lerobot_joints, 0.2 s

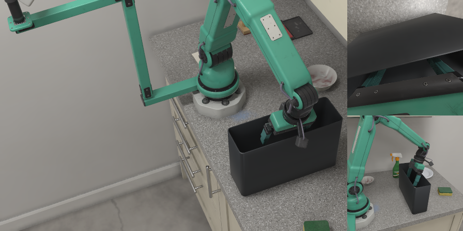R joints -11 17 109 73 11, 340 66 153, -32 -6 -94, 0 -100 7, 109. Camera 1284 -429 1385, -67 14 -73, 32 94 -11
{"j1.pos": -10.9, "j2.pos": 16.8, "j3.pos": 109.2, "j4.pos": 73.3, "j5.pos": 11.5, "grip.pos": 99}

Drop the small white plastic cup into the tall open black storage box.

{"j1.pos": -10.9, "j2.pos": 15.5, "j3.pos": 108.1, "j4.pos": 75.7, "j5.pos": 11.5, "grip.pos": 99}
